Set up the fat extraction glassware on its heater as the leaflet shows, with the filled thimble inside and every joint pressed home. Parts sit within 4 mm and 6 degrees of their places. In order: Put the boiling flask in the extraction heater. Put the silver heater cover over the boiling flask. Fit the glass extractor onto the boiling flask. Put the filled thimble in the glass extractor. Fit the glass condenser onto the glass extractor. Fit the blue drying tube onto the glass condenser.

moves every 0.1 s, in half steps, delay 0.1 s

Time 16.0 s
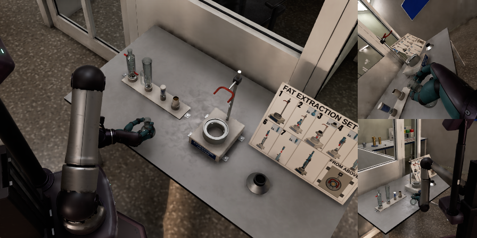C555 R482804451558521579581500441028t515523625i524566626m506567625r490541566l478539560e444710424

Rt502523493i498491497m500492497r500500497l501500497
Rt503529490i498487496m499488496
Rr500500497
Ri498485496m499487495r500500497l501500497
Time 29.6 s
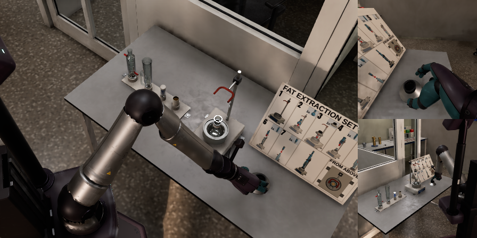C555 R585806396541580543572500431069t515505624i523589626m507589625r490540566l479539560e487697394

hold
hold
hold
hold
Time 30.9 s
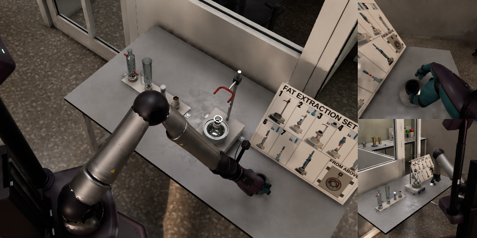C555 R590814399539582541572500431053t515516624i524585626m506583625r490540565l479539558e491705399

R506512506t500494500
Ri500501500m500503500l500500501
hold
hold
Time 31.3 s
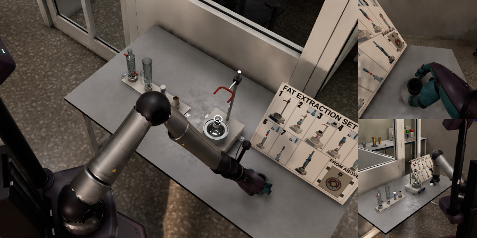C555 R591817400540582541572500431060t515509624i524584626m506584625r490540566l479539560e492708401

hold
Rt500506500i500495500m500495500
hold
Rt500506500i500495500m500495500
Rt500504500i500495500m500495500
Rt500504500i500495500m500495500
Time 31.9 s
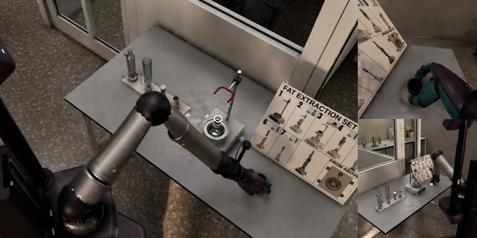C555 R591817400540582541572500431050t515515624i524580626m506580625r490540566l479539560e492708401

Ri500495500m500495500
Rt500504500i500494500m500495500
Rt500499500i500499500m500495500
Rt500503500i500498500m500498500
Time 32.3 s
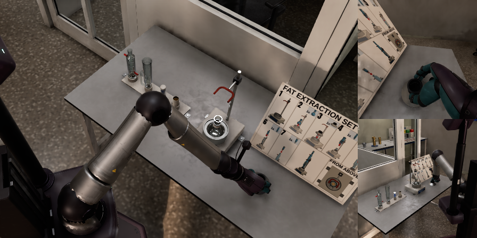C555 R591817400540582541572500431041t515517624i524574626m506574626r490540566l479539560e492708401

Rt501513498i499494499m500496498r500500498l500500498
Rt501522496i499490498m500493497r500500497l501500497
Rt502524494i499489497m500490496
Rt502524494i499487497m499488497r500500497l501501497
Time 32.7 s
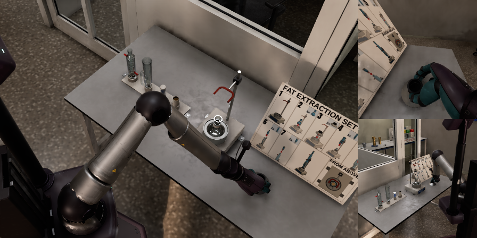C555 R591817400540582541572500431038t515519624i524573625m507573625r490540563l479539557e492708401

Rr500500497
R499496497l500500498
R499494497r500500497l500500498
R498490499
R498480499r500501497l500501498
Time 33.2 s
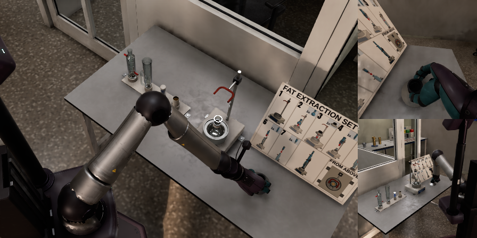C555 R591816400540582541572500431038t515520624i524573625m506573625r490540560l479540554e492708401

R498466499
R498448499
R494434501t501523494r500501498l500501498
R486422507
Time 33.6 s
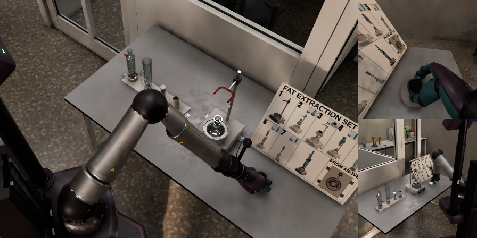C555 R591812400540582541572500431038t515520624i524573625m506573625r490541558l479540553e490706401

R481412511
R476404515r499501499
R473402518
R471402521
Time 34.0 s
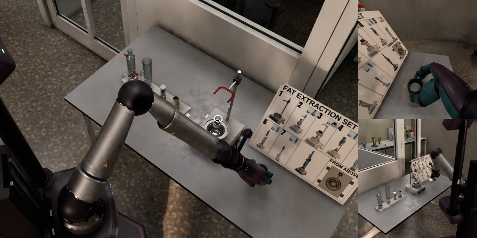C555 R588798402540582541572500431038t515520624i524573625m506573625r490542556l478541551e479701405

R468406526
R461420536500498500500
R453436548500494500500
R447454561500492500500
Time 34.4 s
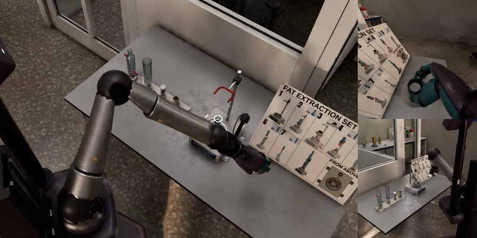C555 R583783406540582542572500431038t515520624i524573625m506573625r490542556l478541551e464698411

R442466572500490500500
R439474580500490500500
R436480580500490500500
R437482578500490500500
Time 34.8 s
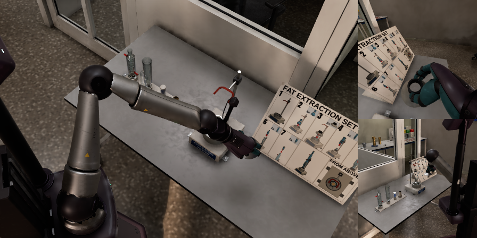C555 R574776418537582543576500435038t515520624i524573625m506573625r490542556l478541551e452698415

R438484574501492498500
R439488570503494499500
R442492565502496501500
R443494560
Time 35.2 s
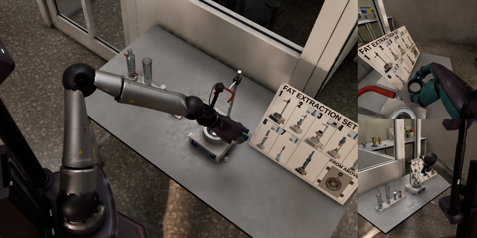C555 R562774432535582546579500438038t515520624i524573625m506573625r490542556l478541551e437702419

R445496557500498500500
R447500554
R453502548
R465506537
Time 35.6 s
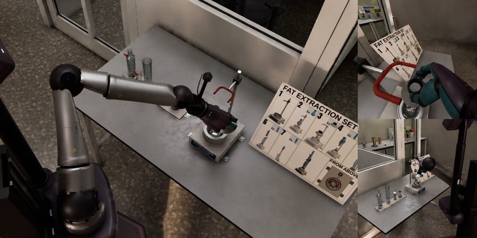C555 R553774442535582546579500439038t515520624i524573625m506573625r490542556l478541551e427708422

R475510526
R487510513
hold
R497502501
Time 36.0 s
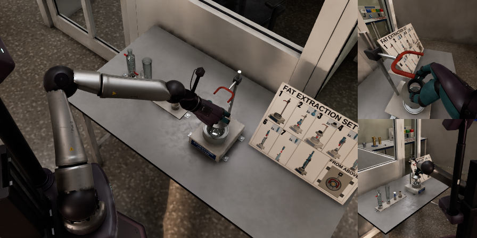C555 R549775447535582546579500439038t515520624i524573625m506573625r490542556l478541551e424711423

hold
hold
hold
R499500497
R499502497
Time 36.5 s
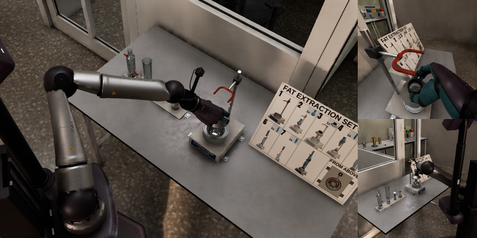C555 R549776447535582546580500439038t515520624i524573625m506573625r490542556l478541551e424711423

R501510496
R501520496
R501530496
R501538496
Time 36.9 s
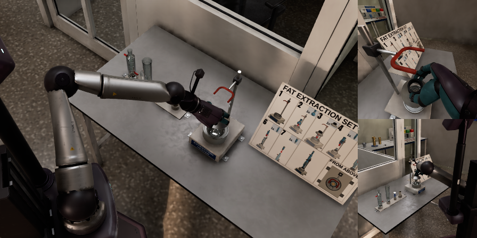C555 R549779447535582546580500439038t515520624i524573625m506573625r490542556l478541551e425712424

R501542496
R499544497
R498544499
R498544499
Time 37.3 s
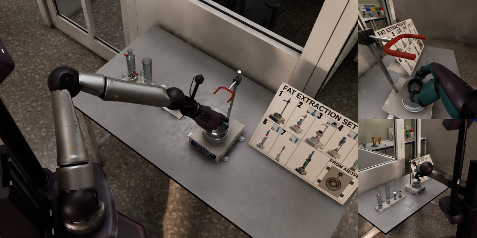C555 R549786447535582546580500439038t515520624i524573625m506573625r490542556l478541551e426714426

R499540497
R499534497
R499524497
R498514499
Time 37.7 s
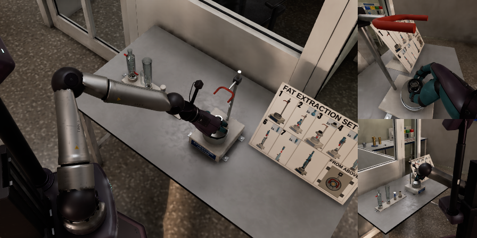C555 R550793447535582546580500439038t515520624i524573625m506573625r490542556l478541551e428716427

hold
R499500497
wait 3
R498500499
R498502499
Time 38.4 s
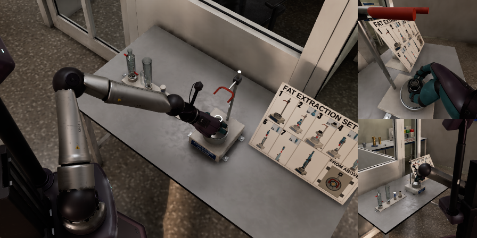C555 R550794447535582546580500439038t515520624i524573625m506573625r490542556l478541551e428716427

R497506498
R498508496
R498510496
R499508497
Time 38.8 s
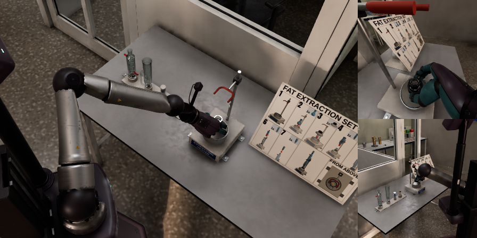C555 R549795447535582546580500439038t515520624i524573625m506573625r490542556l478541551e428717428

R498508499
hold
R497506498
hold
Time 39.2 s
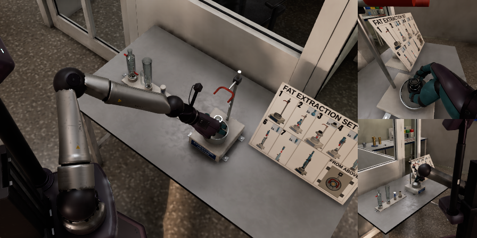C555 R549795447535582546580500439038t515519624i524573625m506573625r490542556l478541551e429717428

hold
hold
R497508498
R497510498
hold
R498512499
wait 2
R498510499
hold
R498504499
R498500499
R498494499
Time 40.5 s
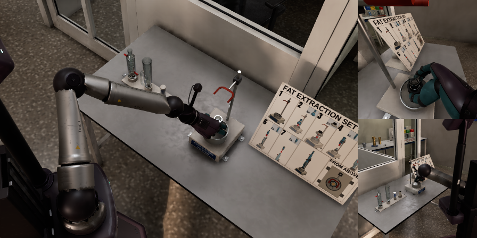C555 R549796447535582546580500439038t516519624i524573625m506573625r490542556l478541551e429718428

R498490499
hold
R499490497
Ri498487497m501488496r500501500
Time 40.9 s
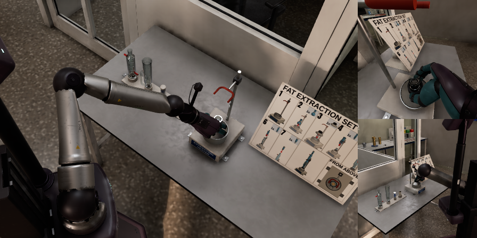C555 R549795447535582546580500439038t515519624i524573625m506573625r490542556l478541551e428717428

hold
hold
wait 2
R498500499
R498502499
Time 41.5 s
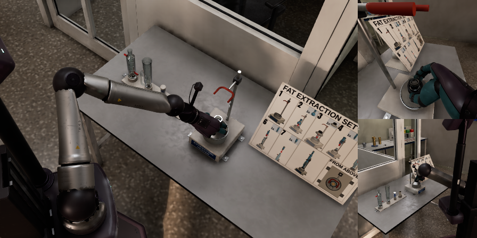C555 R549794447535582546580500439038t515519624i524573625m507573625r490543556l478541551e428717428

R498504499
R499506497
R499508497t503524494
R498510496
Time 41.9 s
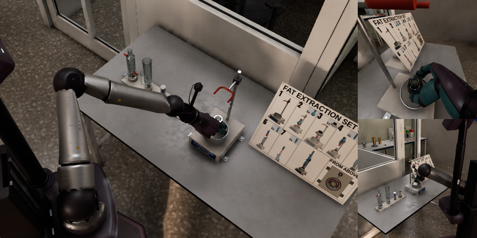C555 R549795447535582546580500439038t515519624i524573625m507573625r490543556l478541551e428717428

R498510496
R497512498
R497514498
R498514499
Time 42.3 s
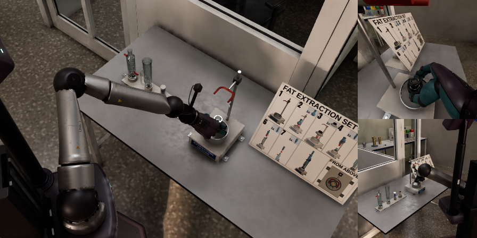C555 R549796447535581546580500440038t516519624i524573625m507573625r490543556l478541551e429717428

hold
R498514499
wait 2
R498508499
R498504499
R498498499
R498496499t500518496i498490498m499492498
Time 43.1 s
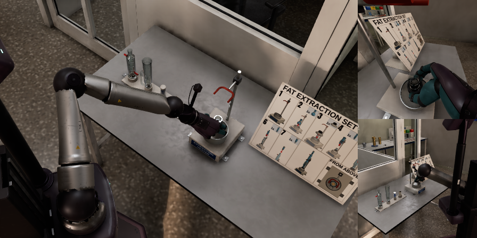C555 R549796447535581546580500440038t516519624i524573625m508573625r490543556l478541551e429717428

R498496499t500506499i499497499m500497499
Rt500499500i500501500m500501500
R498496496t501497500i500503500m501503500
Rt501495500i500505500m501505500
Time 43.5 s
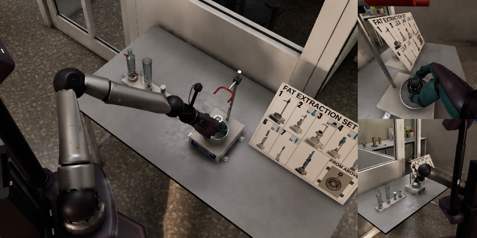C555 R549796447535582546580500439040t516518624i524574625m507574625r490543556l478541551e428717428

Rt500495500i500507500m500507500r500500503l500500503
Rt499497500i500505500m499505500r500499504l500499503
Ri500502500r500497505l501498506
Rt499495500i500505500m499505500r500498506l500499504
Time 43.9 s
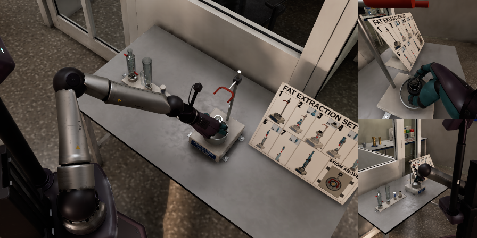C555 R549795447535582546580500439052t516513624i524581625m507581625r490542559l478541553e428717428

Rt499493500i500507500m499507500l500500503
R498496499r500500504l500500502
hold
hold
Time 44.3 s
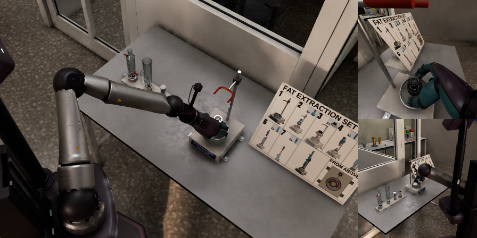C555 R549795447535582546580500439064t515507624i524587625m506587625r490540564l478540557e428717428

Rr500500501l500500501
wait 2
R498498496l501499501
R497494493
R491486484
R484478477t500499500i500501500m500501500
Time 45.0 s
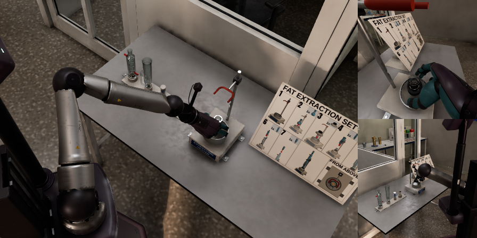C555 R549795446535582546580500439066t515506624i524587625m506587625r490540566l479539560e428716427

R477470470
R473464465
R471462461
R465462462501500498500i500501500m500501500
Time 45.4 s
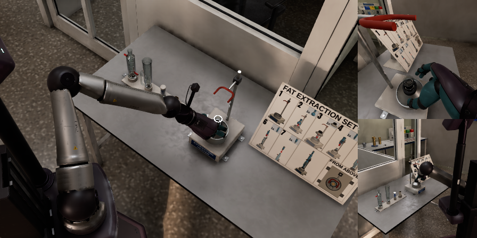C555 R545790442535582546580500439068t515505624i524588625m506588625r490540566l479539560e424710423

R455466474505500496500
R442472492510500492500
R426480517518500488500
R410490536524500482500
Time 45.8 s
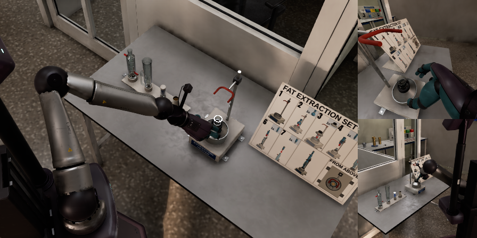C555 R538784438537579549580500439069t515505624i524589625m506589625r490540566l479539560e414707418

R407496546525500481500
R429498534520500485500
R462498518
hold
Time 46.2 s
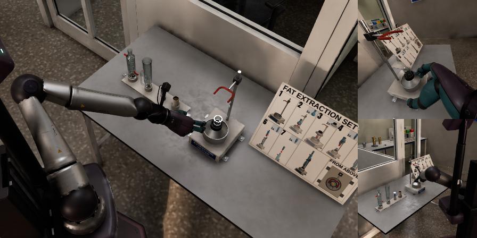C555 R524783445544569558580500439069t515505624i524589625m506589625r490540566l479539560e398715415

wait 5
R501500498
hold
hold
Re501498498
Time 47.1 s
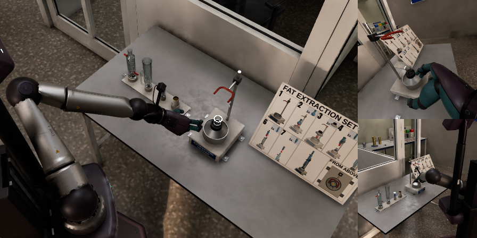C555 R524783446544568559580500439069t515505624i524589625m506589625r490540566l479539560e398715415

Re508488496
Re512480493
Re513476492
Re513478492
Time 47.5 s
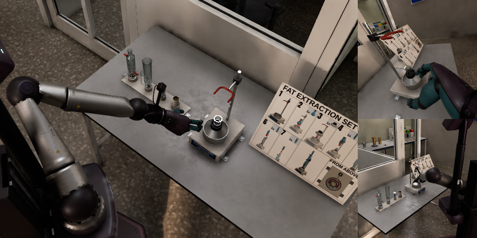C555 R524783446544568559580501439069t515505624i524589625m506589625r490540566l479539560e399713415

Re513480492
Re512482493
Re512484493
Re511484495
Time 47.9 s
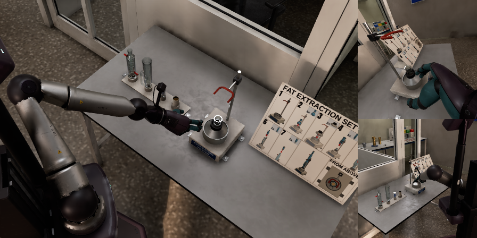C555 R524783446544568559580500440069t515505624i524589625m506589625r490540566l479539560e401709413

Re511484495
Re511484495
Re512486493
Re512486493
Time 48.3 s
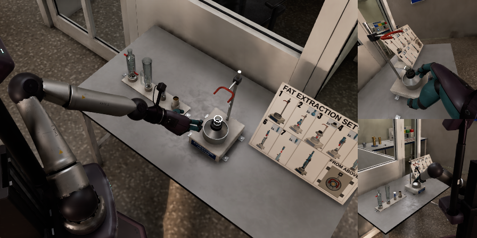C555 R524783446544568559580501439069t515505624i524589625m506589625r490540566l479539560e404706412

Re512484493
Re514484493
Re514482493
hold
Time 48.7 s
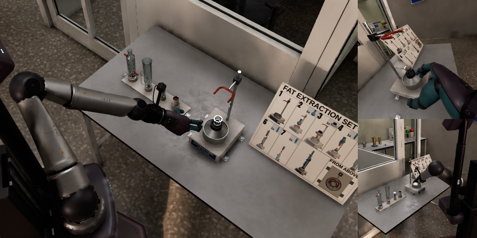C555 R524783446544568559580500440069t515505624i524589625m506589625r490540566l479539560e406703411

Re511488495
hold
hold
hold
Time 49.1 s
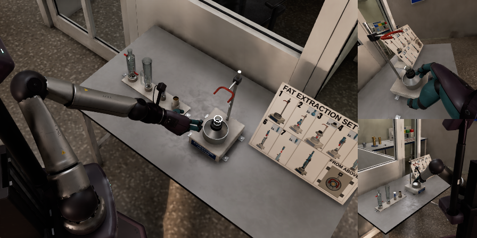C555 R524783446544568559580501439069t515505624i524589625m506589625r490540566l479539560e407702410

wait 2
R498500499
R496504502501498503500
R488514507503496507500
R480524515505492511500
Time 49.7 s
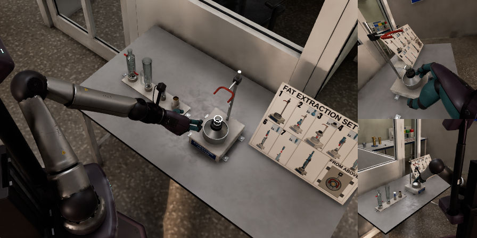C555 R523784446544568559580501440069t515505624i524589625m506589625r490540566l479539560e407701410

R467532524508488517500
R458538534511484519500
R447540544515480524500
R436540551518476524500e524478490
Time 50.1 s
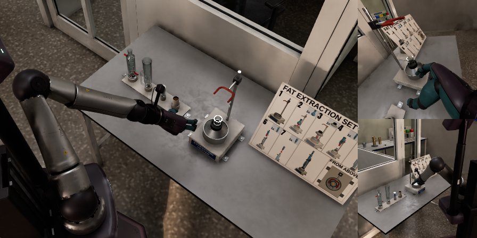C555 R516790452531568566584513447069t515505624i524589625m506589625r490540566l479539560e410699409

R428532560523472523500
R424520567527472521500e531470482
R421506570532472517500e537466477
R425488568537474510500e542462473
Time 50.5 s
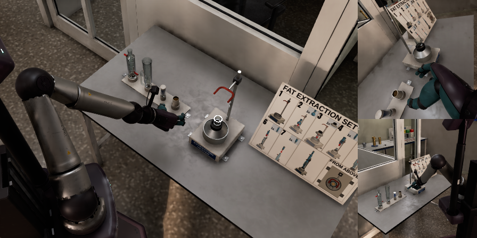C555 R505795462513562577588529462069t515505624i524589625m506589625r490540566l479539560e413696408

R431472562540478505500e542464473
R440456556541484496500e542464470
R451444544540490491500e541464468
R464434529536498483500e540466466
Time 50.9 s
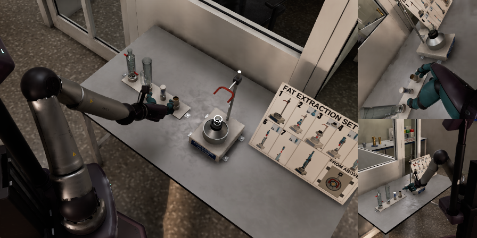C555 R492788474502541591591537482069t515505624i524589625m506589625r490540566l479539560e421688402

R477428513532506478500e538466465
R488428497526516476500e536468464
R496434478518524473500e535470463
R501442462510530475500e532474464
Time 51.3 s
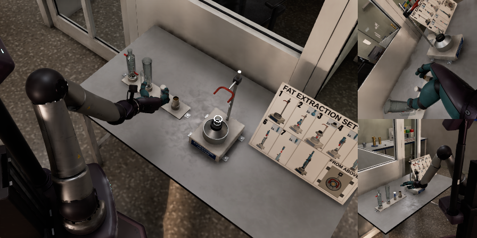C555 R489777476510526596594530482069t515505624i524589625m506589625r490540566l479539560e426684397

R506450448501532477500e529476464
R506460441493534478500e526478465
R506468434488536482500e522480467
R503478432483536486500e520484470
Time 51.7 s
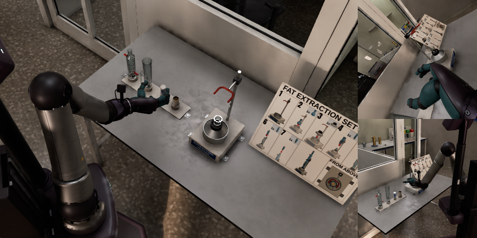C555 R491769468530523592592517465069t515505624i524589625m506589625r490540566l479539560e431679390

R501484431481532489500
R498490436478528493500e514488476
R496494442479524495500
R496496449481522497500
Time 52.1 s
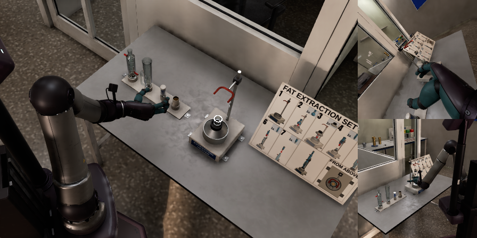C555 R492767456548531582585506448069t515505624i524589625m506589625r490540566l479539560e434677385

R495498461485516497500e508496488
R496498473489510498500
R498500484
R500500493497502501500
